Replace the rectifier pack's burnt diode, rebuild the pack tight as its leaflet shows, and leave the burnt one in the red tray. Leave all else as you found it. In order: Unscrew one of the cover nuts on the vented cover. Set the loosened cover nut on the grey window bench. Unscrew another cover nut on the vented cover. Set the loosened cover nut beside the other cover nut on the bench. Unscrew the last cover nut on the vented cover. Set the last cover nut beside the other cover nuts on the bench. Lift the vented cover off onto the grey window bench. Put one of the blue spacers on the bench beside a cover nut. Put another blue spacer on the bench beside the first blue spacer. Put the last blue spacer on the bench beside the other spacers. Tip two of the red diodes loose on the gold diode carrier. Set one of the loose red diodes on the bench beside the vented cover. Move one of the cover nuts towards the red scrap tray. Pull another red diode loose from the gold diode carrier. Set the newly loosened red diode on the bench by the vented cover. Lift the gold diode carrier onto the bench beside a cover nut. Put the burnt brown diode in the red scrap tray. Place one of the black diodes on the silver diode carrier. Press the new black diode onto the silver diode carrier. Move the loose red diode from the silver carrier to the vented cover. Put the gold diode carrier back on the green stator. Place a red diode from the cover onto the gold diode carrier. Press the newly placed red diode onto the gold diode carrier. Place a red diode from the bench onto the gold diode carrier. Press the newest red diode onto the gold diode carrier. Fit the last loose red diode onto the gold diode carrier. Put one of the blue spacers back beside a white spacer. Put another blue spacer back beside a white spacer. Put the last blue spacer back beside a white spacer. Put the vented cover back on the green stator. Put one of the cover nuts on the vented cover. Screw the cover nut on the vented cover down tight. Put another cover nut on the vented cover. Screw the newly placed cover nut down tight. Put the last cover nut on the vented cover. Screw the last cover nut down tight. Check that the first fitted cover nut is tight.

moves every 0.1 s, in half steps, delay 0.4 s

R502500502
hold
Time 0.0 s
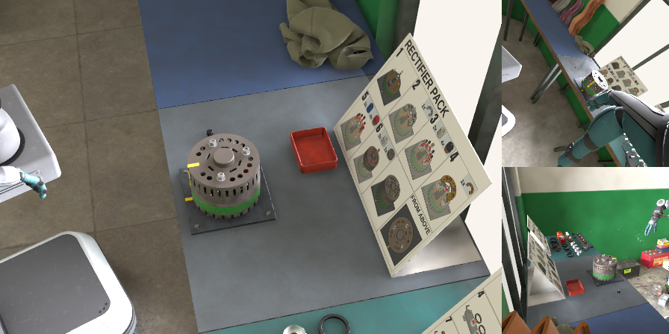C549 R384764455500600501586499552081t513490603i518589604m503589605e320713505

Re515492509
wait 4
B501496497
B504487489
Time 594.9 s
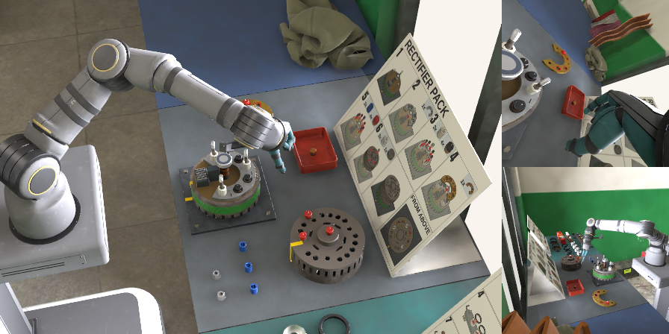C549 R508785502520598495527500596037t512505604i513574605m505536562e426738517

R481500572503488512500t500497500i500503500
R483502572503488510500t500498500
R485508572503490508500
R485514570503490506500t500499500i500501500
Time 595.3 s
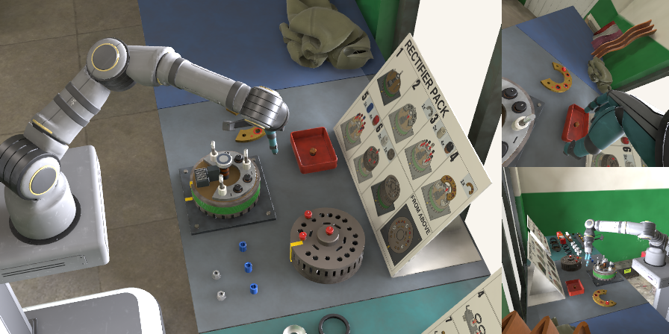C549 R505784514510599498520500598042t513502604i512577605m505536562e425739518

R485522568502490504500
R485526566500490504500
R486532564500492504500
R486534564500492504500
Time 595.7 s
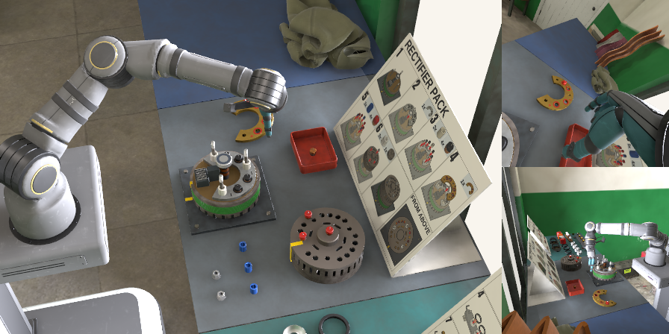C549 R502786528504600500513500599046t513499604i512579605m505536562e424739521

R486538562502492504500
R486542560500492504500
R488548556500494502500
R489550547500496502500
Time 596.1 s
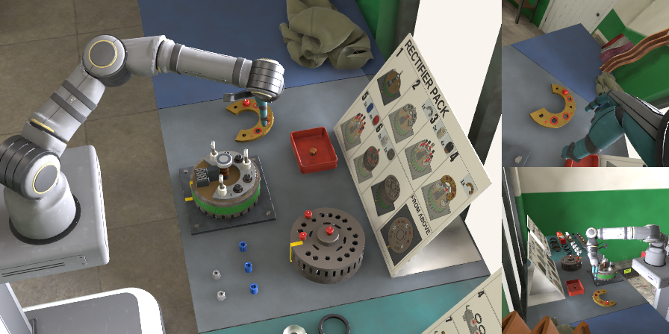C549 R499791540501600500507500600046t513499604i512580605m505536562e422742524

R493546533
R496536519e499522512
R499530508
R498528504
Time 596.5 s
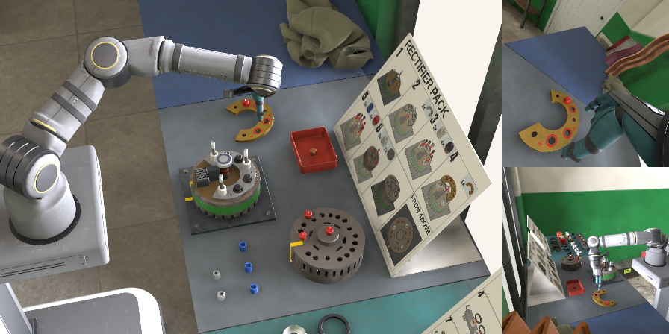C549 R496799551499600500502500600046t513499604i512580605m505536562e421745527

R500524502
R502518500
hold
hold
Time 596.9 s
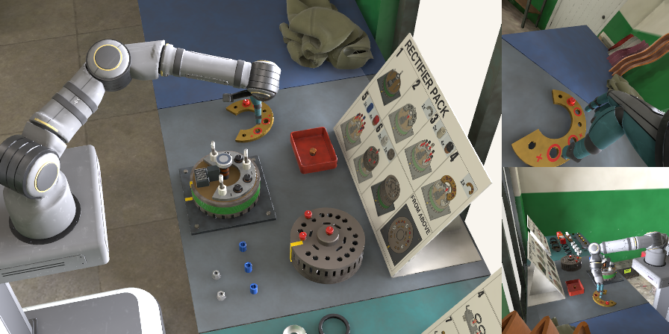C549 R495806555498600500502500600046t513499604i512580605m505536562e420749529

hold
R498502498502498500500
R498504498
R498506498502498500500
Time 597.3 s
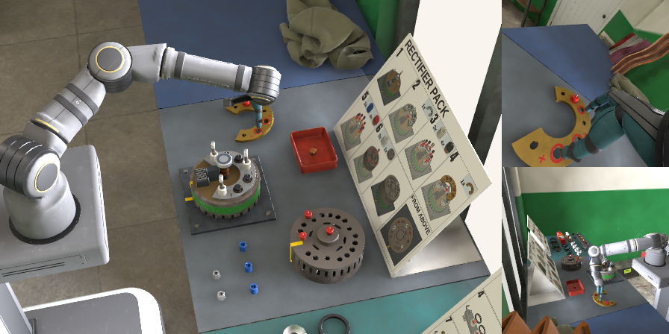C549 R495809556498600500502500600046t513499604i512580605m505536562e421751530

R498506498502498500500
R496508498504498500500
R496508498
R496508498502498500500
R498508498
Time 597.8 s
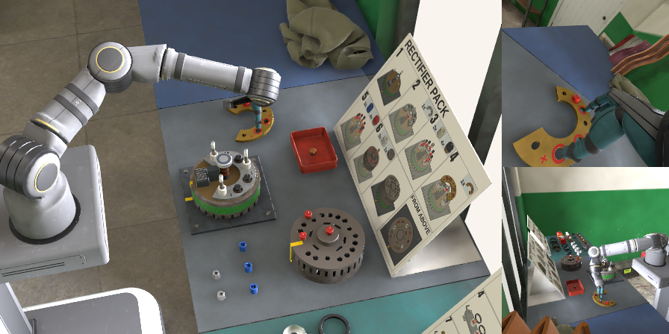C549 R495810556498600502501498600046t513499604i512580605m505536562e421751530

R500508498
R500506498
R500506498
R500506498
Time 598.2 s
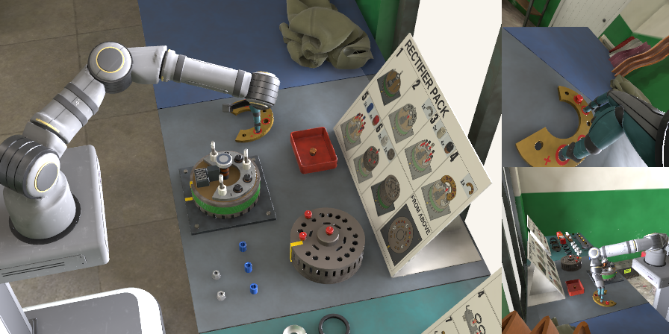C549 R494812556499600503500497600046t513499604i512580605m505536562e420751530

R500506498
R500506498
R500506498
Rt501500500
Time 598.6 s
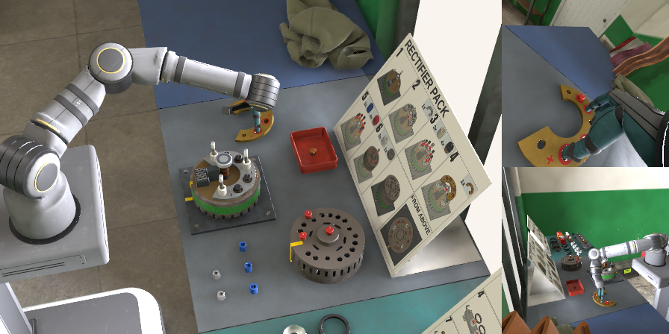C549 R494813556499600503499497600047t512499604i512580605m505536562e421752530

Ri500501500
hold
Rt501499500
hold
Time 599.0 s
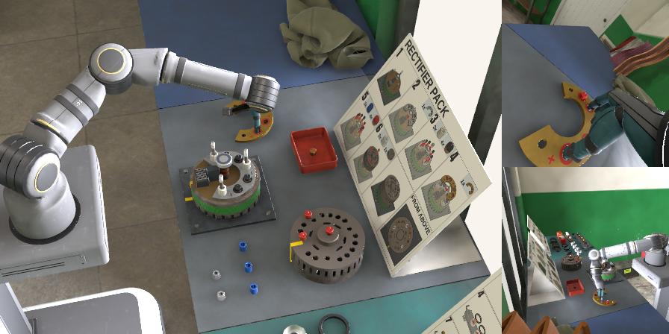C549 R494814556499600503499497600047t512499604i512579605m505536562e421752530

hold
Rt500503500i500498500
Rt501510501i501491501m500500499
R502500500t501516501i501485501m500500497
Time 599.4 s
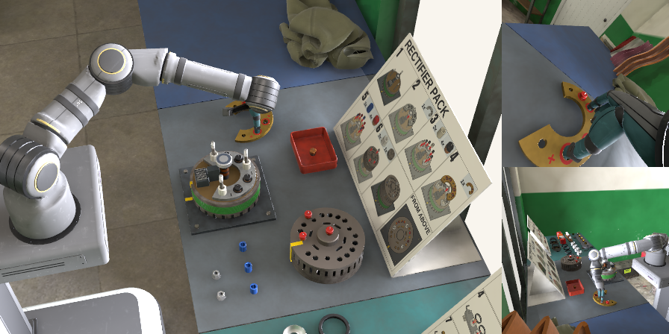C549 R494814556499600503499497600047t512499604i512580605m505536562e421753530

Rt501518501i501484501
Rt501518500i501483500m500500497
R500500498m500500497
hold
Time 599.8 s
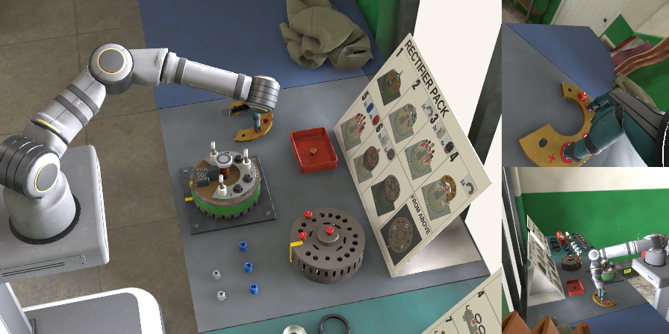C549 R494815556499600503499497600044t513500604i513578606m505536562e421753530

Rt500517500m500500497
hold
hold
Rm500500498
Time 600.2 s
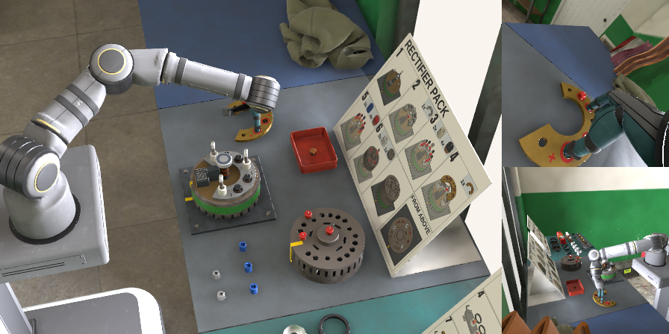C549 R494815556499600503499497600043t513502605i513577606m505536558e421753530

R500498498
R500494498
R502492500500500502500m500501499
R502490500500500504500
R502490498
R502490498498500504500
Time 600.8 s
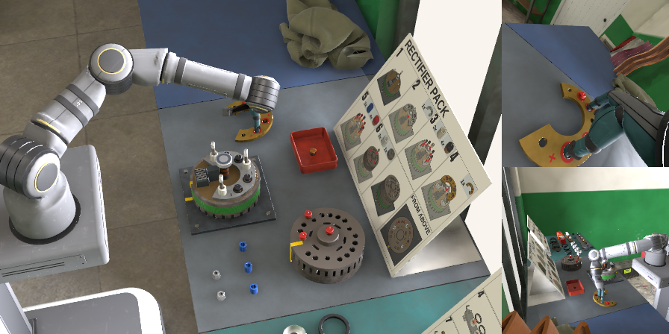C549 R494814556499600503499497600043t513502605i513578606m505536554e421753530

R502488498499500506500
R502486498499500508500
R500486498499500508500
R500486498499500510500
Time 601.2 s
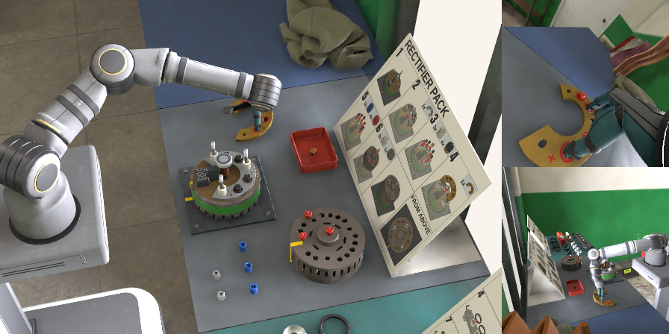C549 R494813556497600503500497600043t512502605i513578606m505537553e421752530

R502486500501500510500
R502490498501500508500
R502492498501500506500
Rt502517500m500500499
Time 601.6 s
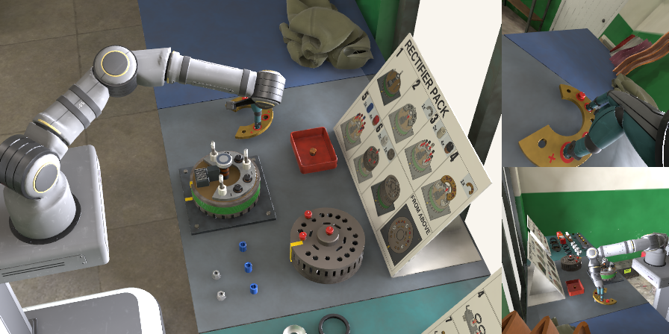C549 R494811556492600501500499600043t512502605i513578606m505537553e423752528

hold
hold
R500488500
R500478498500500502500
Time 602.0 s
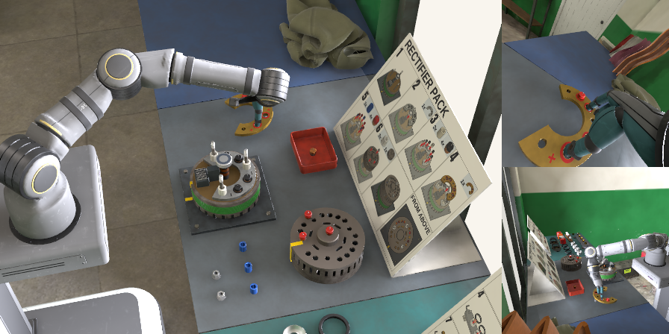C549 R494809556487599501500498600043t512502605i513577606m505537553e426753526

R500466496
R499460492500500504500
R497454490
R497452488500500504500
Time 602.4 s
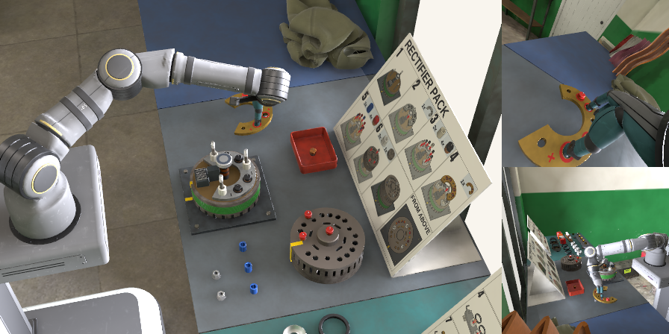C549 R494808556487599502500498600043t513502605i513577606m505537553e426753526

R497452486
R496454482500500504500
R494458477
R493460473
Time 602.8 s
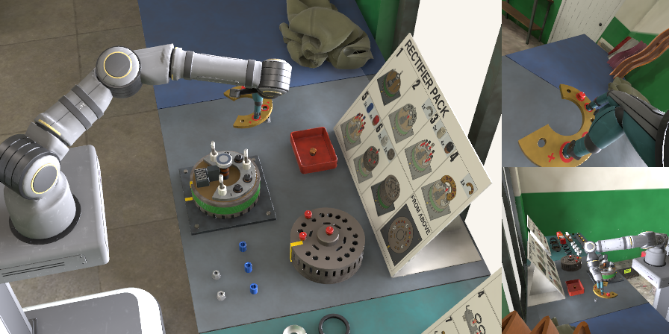C549 R494801555485599502500498600043t513502605i513577606m505537553e426750525

R491466469500502502500
R490468465500502504500
R488472463
R488472461
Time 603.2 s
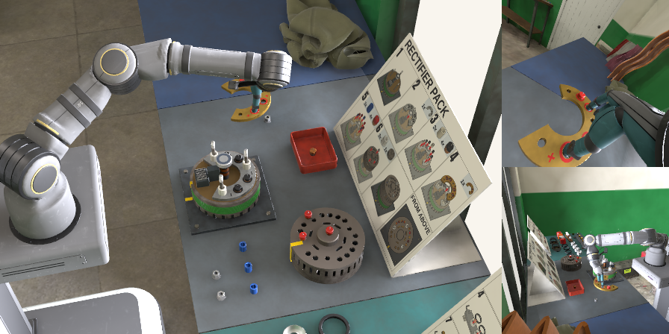C549 R493793551483599502500498600043t513502605i513577606m505537553e425746524

R488476459
R488478459500500502500
R490480457
R490480457
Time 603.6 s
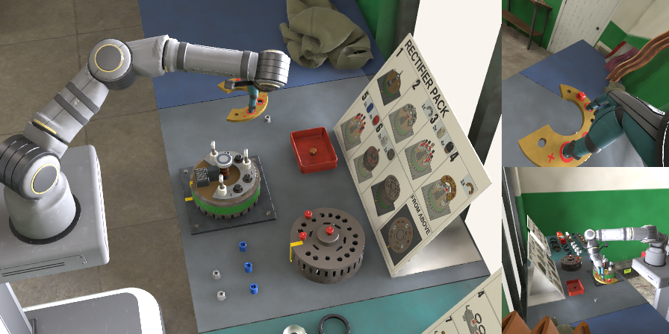C549 R491788545482598502501498600043t513502605i513577606m505537553e424743523

R489482455498500502500e497478486
R489484455
R491486455e498474480
R491488455500500502500e500474476
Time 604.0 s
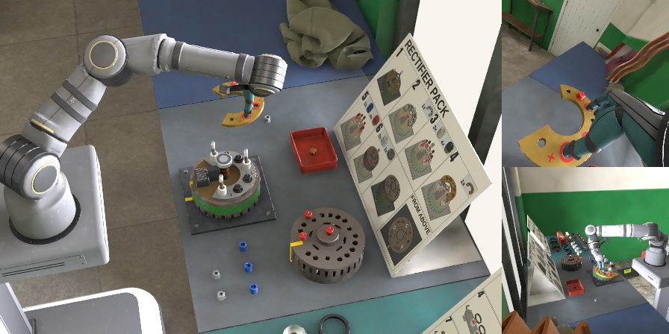C549 R489784538481598502501498600043t513502605i513577606m505537553e423739522

R494492458
R494494462
R497498468
R497498470
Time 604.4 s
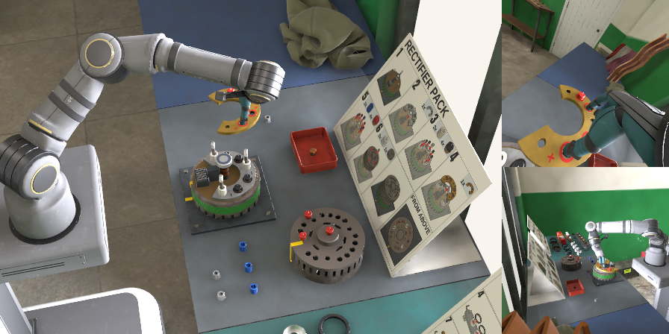C549 R487781530480598502501499600043t513502605i513577606m505537553e422735519

R497498472
R497498474
R497498474
R495500472e501488488
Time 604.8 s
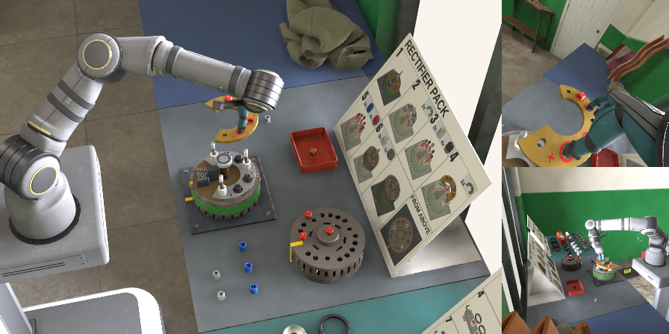C549 R486781523480598502501498600043t513502605i513577606m505537553e422733516

R497500472
R497500472e500486484
R497500474
R497498474
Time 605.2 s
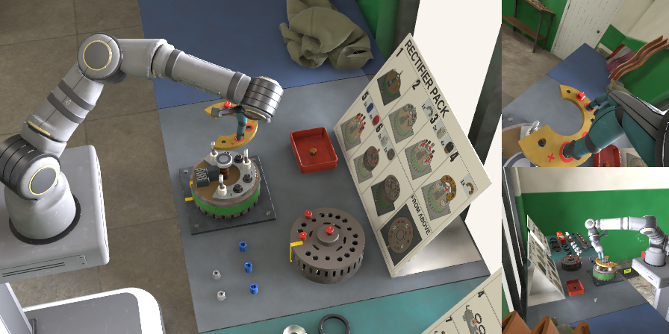C549 R485781518480598502501498600043t513502605i513577606m505537553e423732515

R497500472
R497500472
R499500474
R499500474
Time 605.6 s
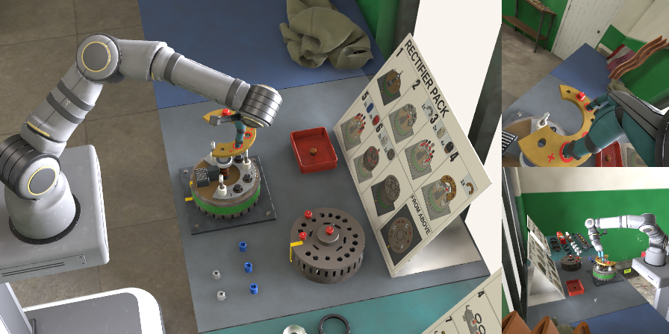C549 R485781513480598502501498600043t513502605i513577606m505537553e423730512

R501502472
R501504472
R501506474
R501506474
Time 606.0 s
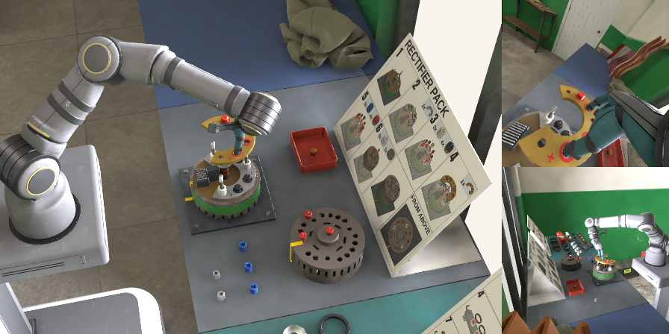C549 R484781509480598502501498600043t513502605i513577606m505537553e424730511

R502506478
R502504484
R501502492
hold
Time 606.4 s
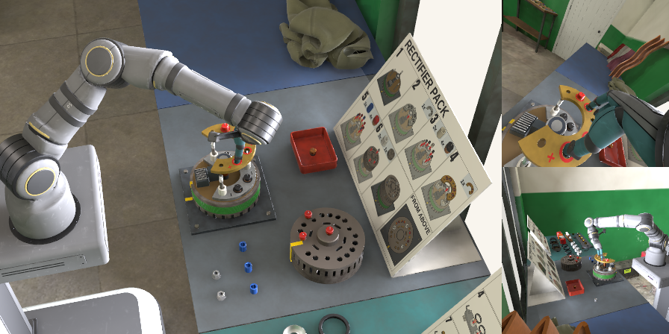C549 R485782504480598502501498600043t513502605i513577606m505537553e426730509

hold
R500500498
hold
R500502498
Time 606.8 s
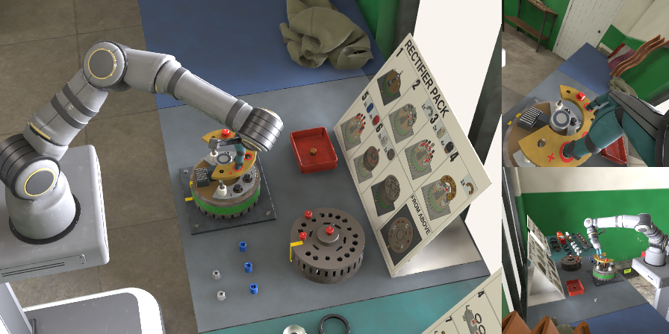C549 R485783501479598502501498600043t513502605i513577606m505537553e427731508

R498502500
R498504500
R498504500500500502500
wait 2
R500500498
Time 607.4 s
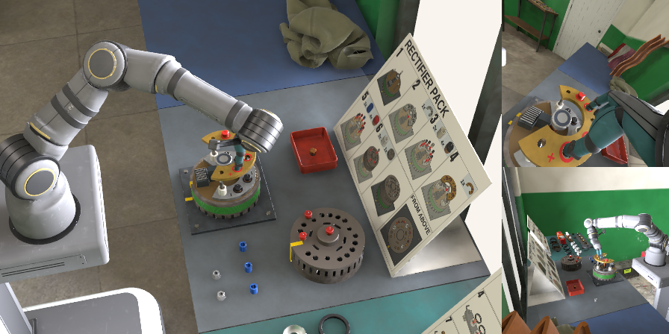C549 R485784501479598502501498600043t513502605i513577606m505537553e427731508

hold
hold
hold
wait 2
R500500500
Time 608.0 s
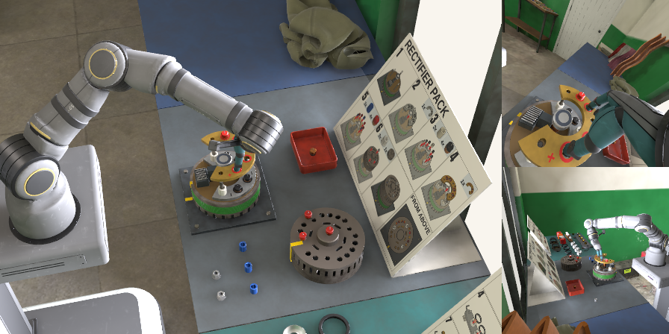C549 R484785501479598502501498600043t513502605i513577606m505537553e427731508

R500502500
hold
R500502498
hold
R500502498
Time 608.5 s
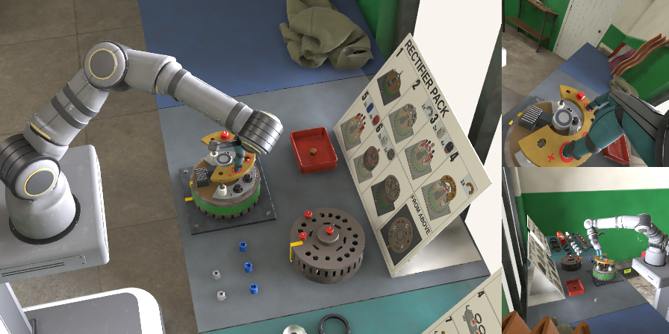C549 R484785501479598502501498600043t513502605i513577606m505537553e427731508

hold
R500502500
hold
hold
